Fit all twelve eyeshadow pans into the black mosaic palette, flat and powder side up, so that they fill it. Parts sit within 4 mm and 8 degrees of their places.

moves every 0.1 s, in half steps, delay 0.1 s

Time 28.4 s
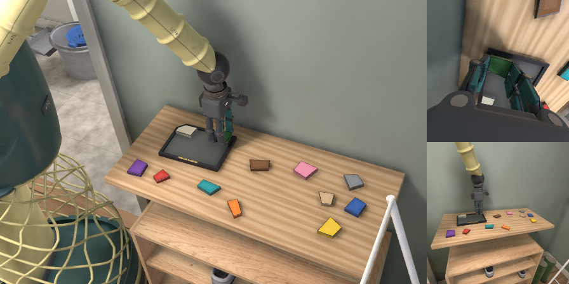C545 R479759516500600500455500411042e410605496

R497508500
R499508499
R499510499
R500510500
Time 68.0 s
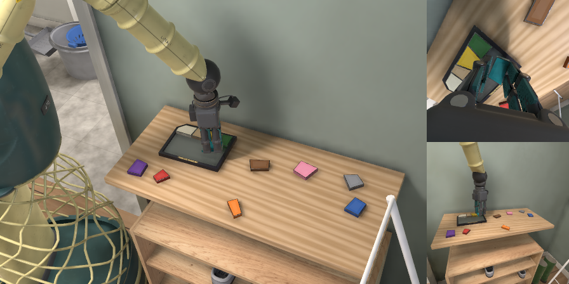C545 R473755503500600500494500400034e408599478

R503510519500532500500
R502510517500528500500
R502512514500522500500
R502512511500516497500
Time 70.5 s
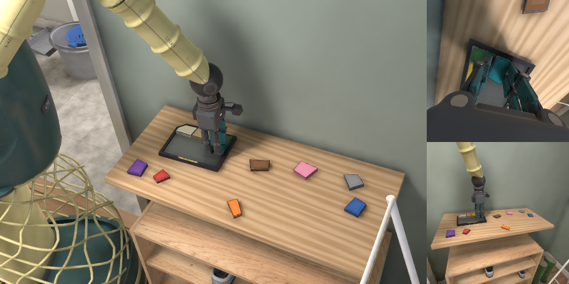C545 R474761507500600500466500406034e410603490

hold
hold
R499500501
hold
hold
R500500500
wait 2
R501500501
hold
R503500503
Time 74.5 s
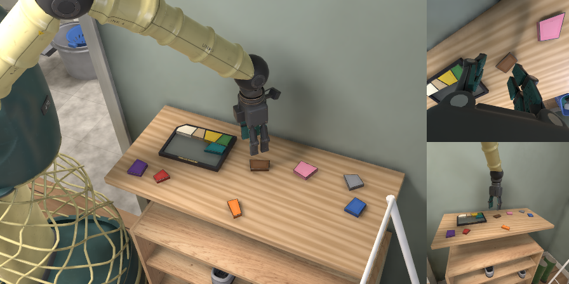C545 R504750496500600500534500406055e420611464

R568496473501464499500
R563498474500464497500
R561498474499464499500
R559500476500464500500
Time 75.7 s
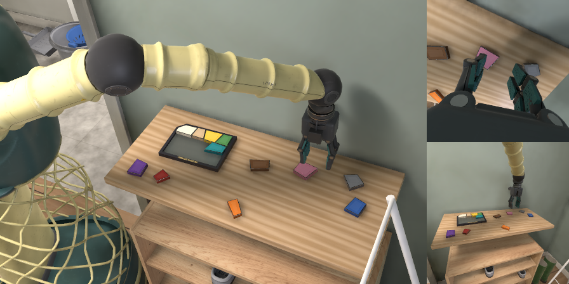C545 R544752479500600500593500463055e439643446

R555516477499462499500
R558518477501462499500
R558520477501464499500
R552520480499468499500
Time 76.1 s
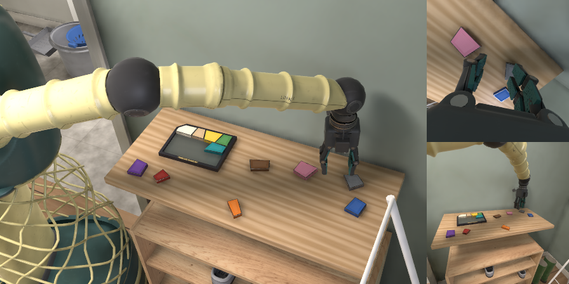C545 R556756474499600501600501491055e445657447

R545518483499472499500
R534512490499478499500
R523508492499486499500
R510504496
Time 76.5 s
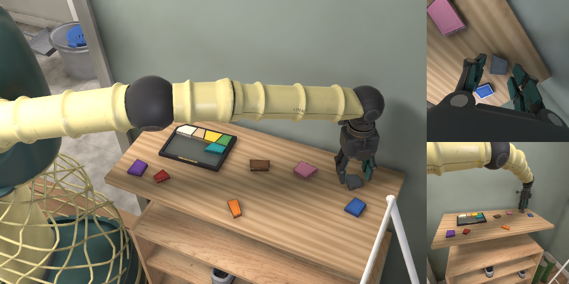C545 R565759470499600500599501510055e450673451

R503502500500498497500
R500500500
hold
hold
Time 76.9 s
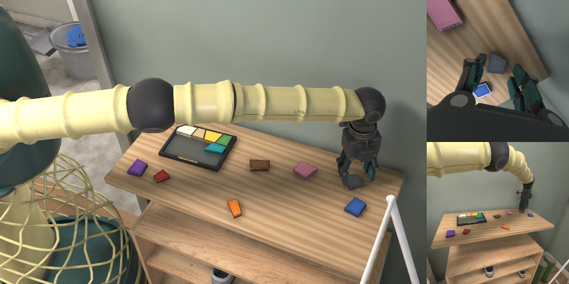C545 R566760470500600500599500512055e450675452

hold
R497508503
R496520504500498500500
R497526503
R500524503
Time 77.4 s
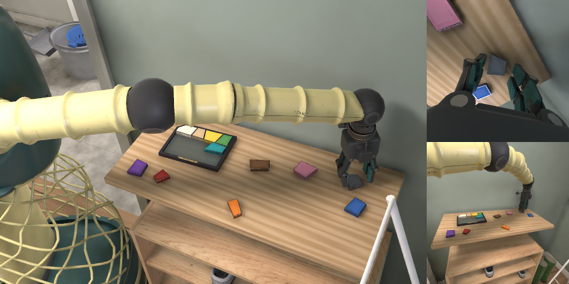C545 R566762470500600500599500512055e450675452

hold
R500502500
R499498499500500500490
hold
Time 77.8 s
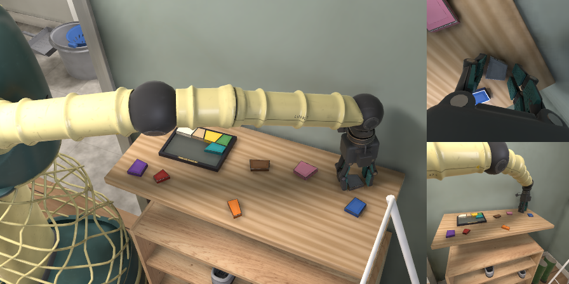C545 R566765470500600500599500513055e450677452

hold
hold
R501498501500500500491
hold
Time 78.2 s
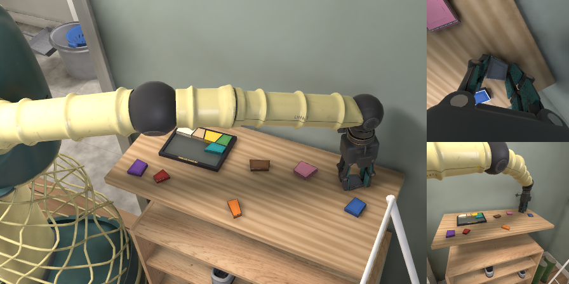C545 R566765470500600500599500513045e450677452

hold
hold
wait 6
R494482503500504500500
R486464505500510500500
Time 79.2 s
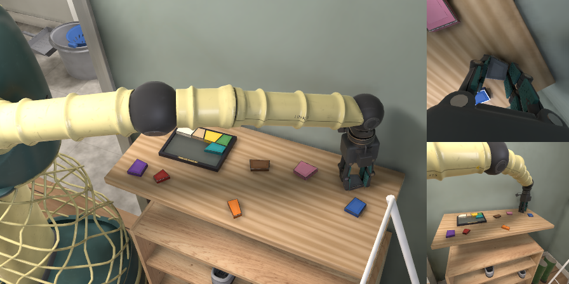C545 R566765470500600500599500513041e450678452

R470456511500522500500e484436477
R454462521500532500500
R445468523500538500500
R442474523501538501500
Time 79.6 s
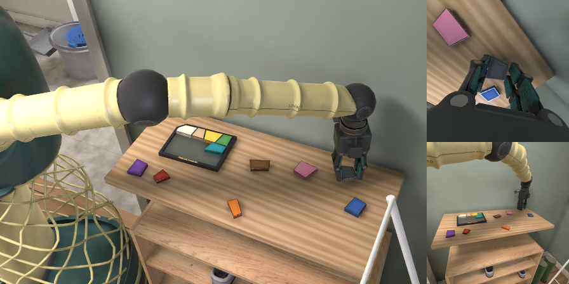C545 R560757473501600500600499497041e447664448

R438478524500538503500
R435482527500538503500
R432484527501538501500e472434493
R434486525501536501500
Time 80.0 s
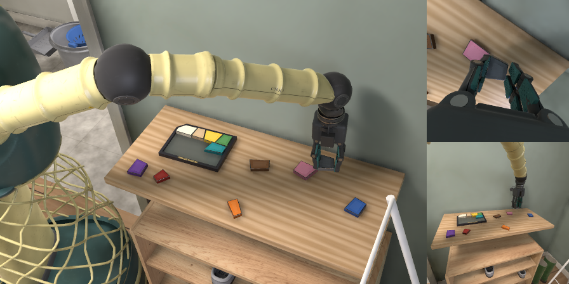C545 R547753478501600500595499469041e441647446

R435488524501536501500
R435490527500538503500
R434492528499538501500
R434492528500536500500
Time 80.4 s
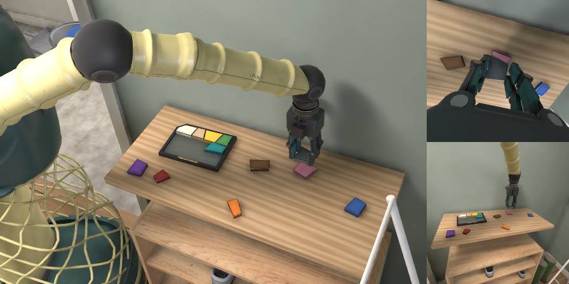C545 R532750484500600500582500443041e434633447

R434494525501536501500
R435496524501538501500
R437498526499538501500e472454529
R437498528499536501500
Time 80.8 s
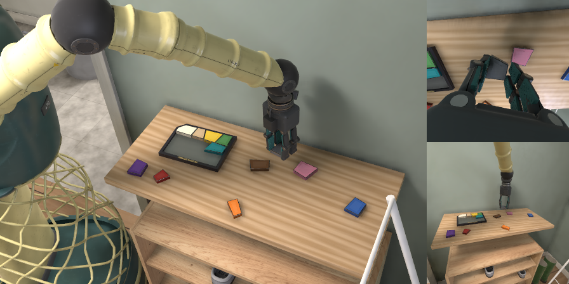C545 R518749489501600500563500422041e427621453

R435500527501536501500
R434502525501538501500
R432500527501538501500
R431502528499536501500
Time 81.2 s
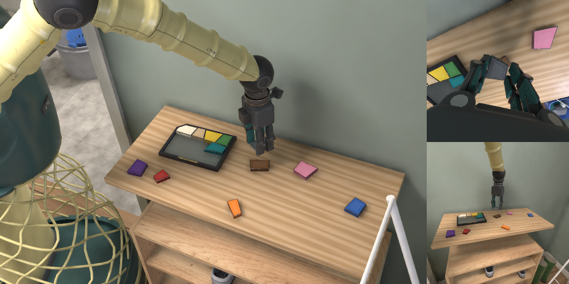C545 R504750495501600500539500408041e421612460

R432504527499536501500
R432506527501538501500
R432506527501538501500
R434508525500536500500
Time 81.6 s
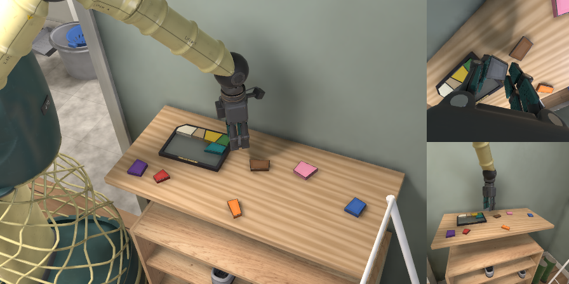C545 R489751501500600500511500401041e414604471

R435510524500536500500
R437512526499538501500
R440514523500538503500
R445516520501536501500
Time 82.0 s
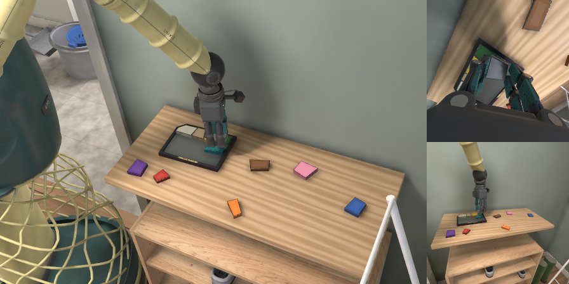C545 R475753507501600500483500401041e407599484

R454518518501532501500
R463516515500528500500
R474514513500522500500
R483514508500514500500
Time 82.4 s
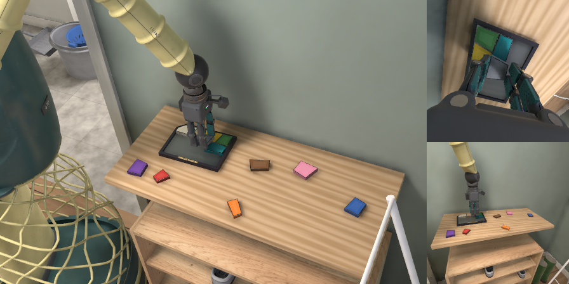C545 R465757511500600500459500409041e403597493

R494510503500508500500
R497504500
hold
hold
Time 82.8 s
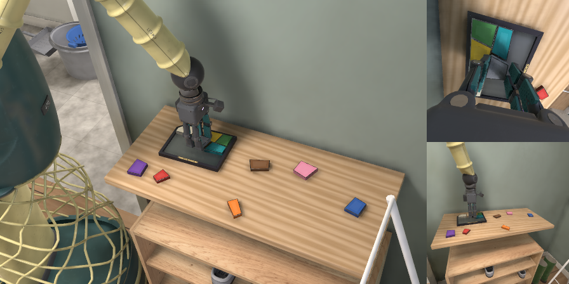C545 R463759512500600500452500412041e403598496

hold
hold
R500500500500498500500
R500502500500496500500
R500504500
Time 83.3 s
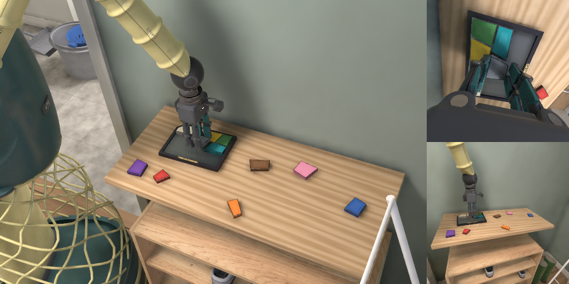C545 R463759512500600500453500412041e403598496

R500504500500498500500
R499504501500498500500
hold
R501502501
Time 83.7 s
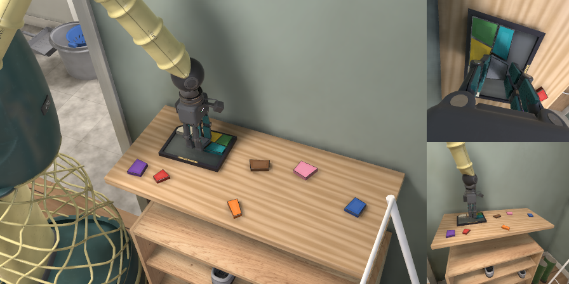C545 R462760512500600500455500411041e403598495

R503504500
hold
R500504500
hold
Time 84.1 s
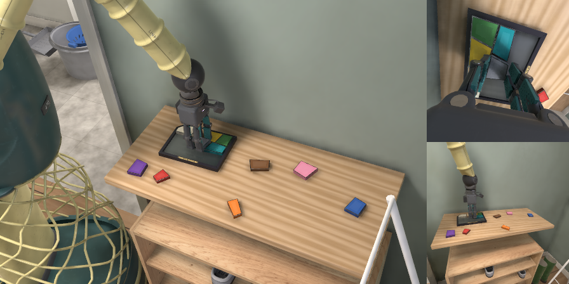C545 R463760512500600500455500411041e404599495

R499504501
hold
R500504500
hold
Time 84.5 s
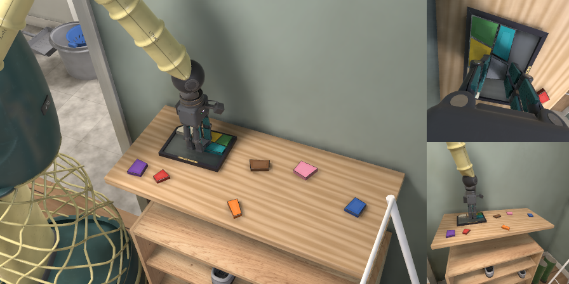C545 R463761512500600500455500411041e404599496

hold
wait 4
R501502501
hold
R500500500
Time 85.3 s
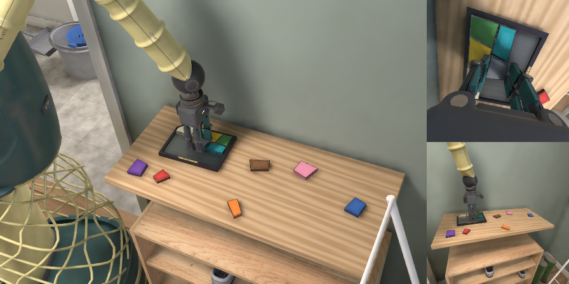C545 R463761512500600500455500411041e405600495

hold
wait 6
R501500501500502500500
hold
hold
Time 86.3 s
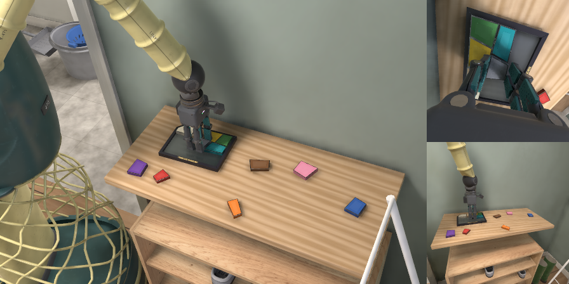C545 R463761512500600500454500411041e405600496

R503500500
hold
R503500500
hold
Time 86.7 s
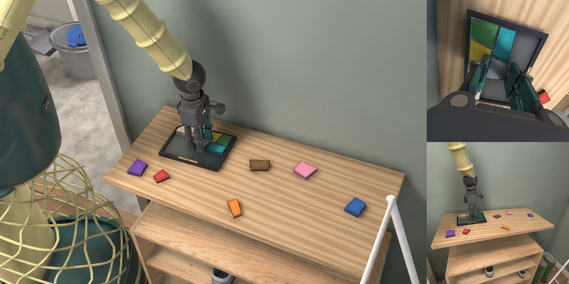C545 R463761512500600500454500411041e405600496

hold
hold
hold
R500498500500500500514
R500498500500500500503
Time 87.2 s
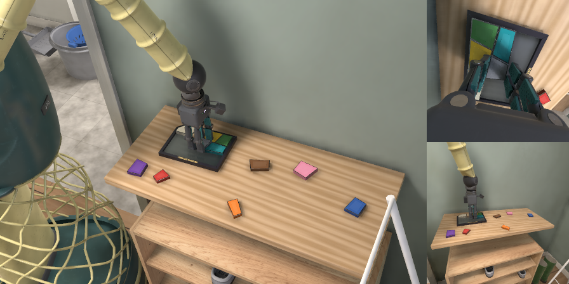C545 R464761512500600500454500411041e405600496

R500500500500500500505
hold
hold
hold
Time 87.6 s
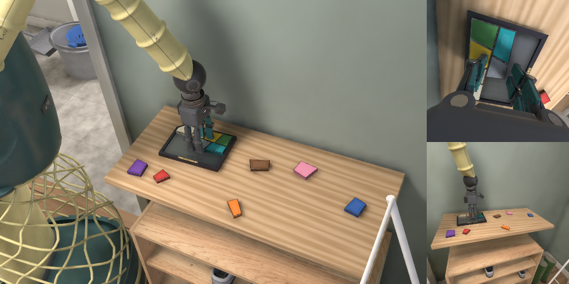C545 R464761512500600500454500411050e405600496

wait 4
R502482496500506500500
R505464487500512500500
R516458461500520500500
R527464435500528500493
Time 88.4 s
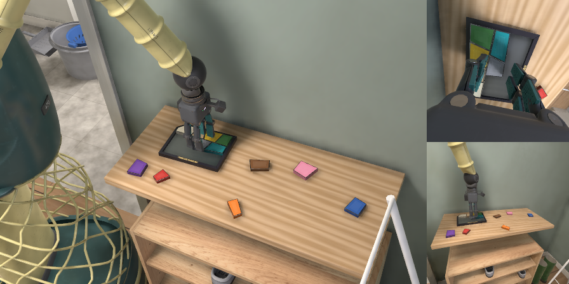C545 R464756510500600500449500414050e403598495

R535474419500532500500
R536482415500530500500
R533488415500530500500
R532492414500532500500
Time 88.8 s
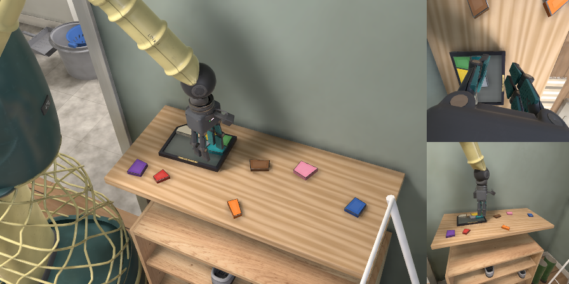C545 R472751492500600501430501428043e402595487

R533500412499532501500
R532508414499532501500
R535518417499534499500
R533524418499534499500
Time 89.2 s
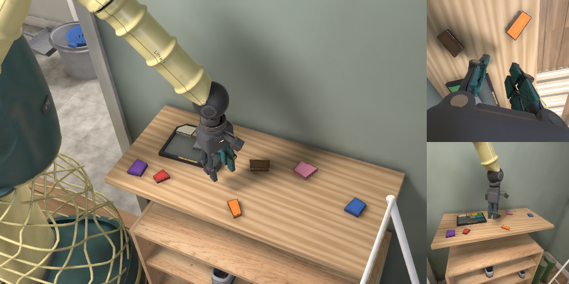C545 R479752473500600501415500447043e406597480

R530528426499530499500
R524528437499526499500
R519522456499518499500
R511516471499512501500
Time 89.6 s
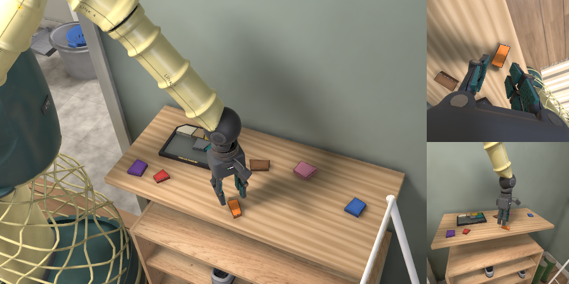C545 R485758458500600501406500467043e413603473

R506508486
R500504497499502499500
R499500501
hold
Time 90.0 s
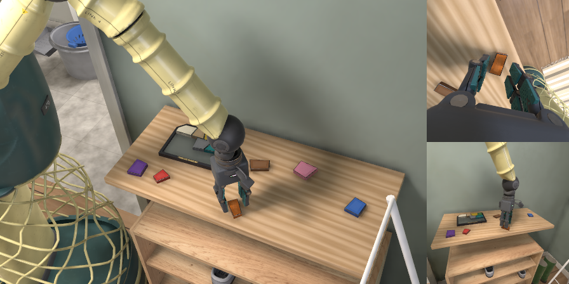C545 R486760455500600500404500471043e416606472

hold
hold
R501510501
R503520503
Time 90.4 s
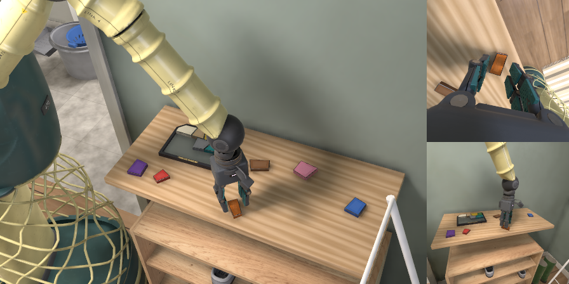C545 R486760455500600500404500471043e415606472

R503524503
R501520501
R499512501
hold
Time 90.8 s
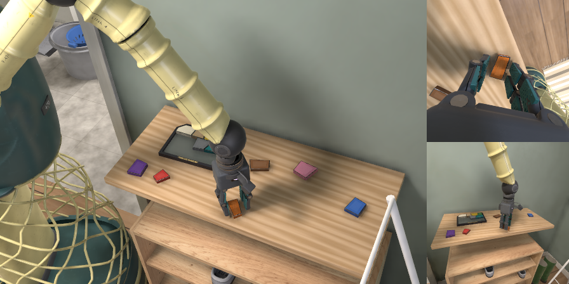C545 R486764456500600500404500471043e418608472

hold
R500500500500502500490
hold
R500500500500500500500
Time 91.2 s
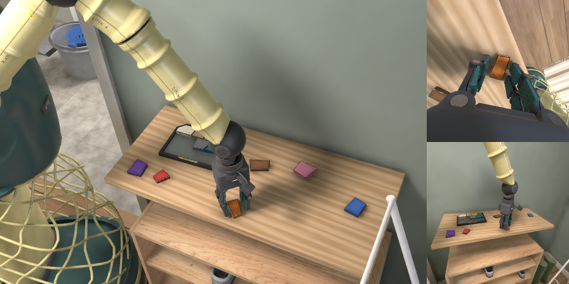C545 R486765456500600500404500471038e419609472

hold
hold
R500498500500500500492
hold
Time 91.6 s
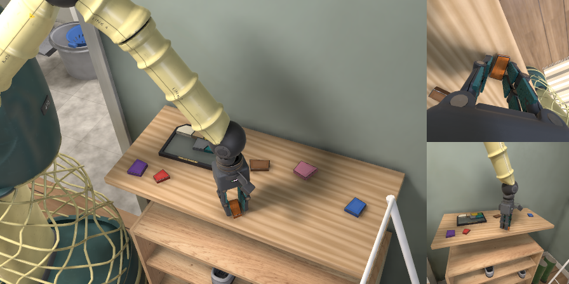C545 R486765456500600500404500471030e419609472

hold
R499500501
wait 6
Re499498479
Re498496456
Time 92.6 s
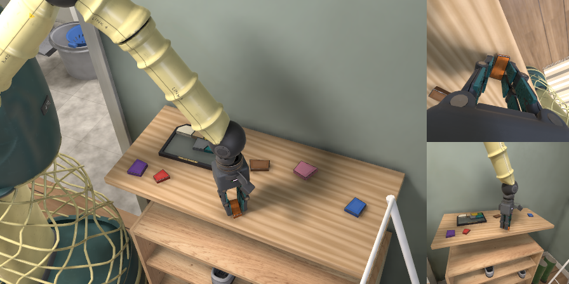C545 R486765456500600500404500471029e419609472

Re497496443
Re496498439
Re496500439
Re496502439
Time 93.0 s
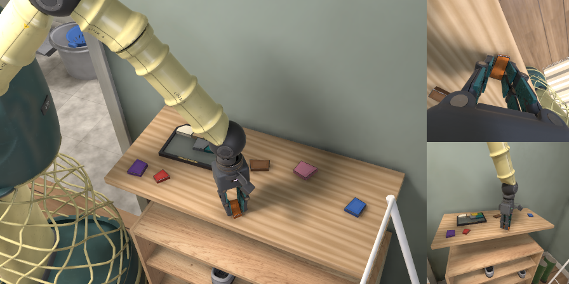C545 R486765456500600500404500471028e418608461

Re496504439
Re496508439
Re496510436
Re496512436
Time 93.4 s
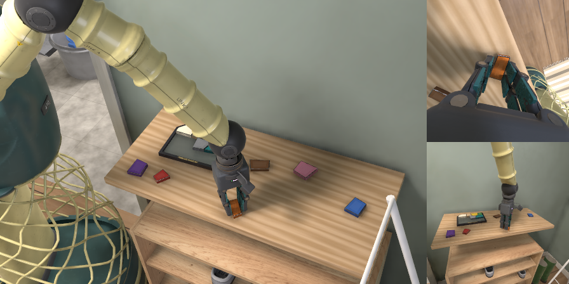C545 R486765456500600500404500471028e417609449

Re496514436
R500496500e493514439
R497480503500504500500
R492464512500508500500e479478495
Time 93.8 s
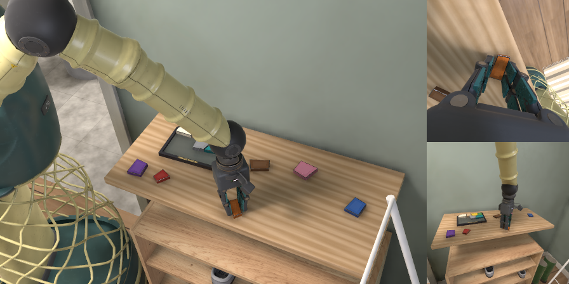C545 R486764456500600500404500471028e415612435

R480452537500514500500
R465454559500522500500
R456462570500524500500
R453472573500522500500e475462561
